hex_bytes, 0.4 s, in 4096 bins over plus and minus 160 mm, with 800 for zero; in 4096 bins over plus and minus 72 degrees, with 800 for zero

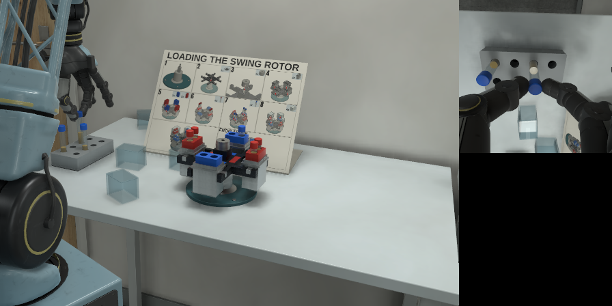R -388 386 1293, 2 100 5, 38 -6 92, 13, tips 0 -20 175, 30 101 174, 0 17 177, -30 99 175. Base. Camera 514, 1 36 93, 100 -3 0

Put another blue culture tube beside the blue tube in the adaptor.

7DE827580800800800FFF8008008008008008008008008008007F0806800800800
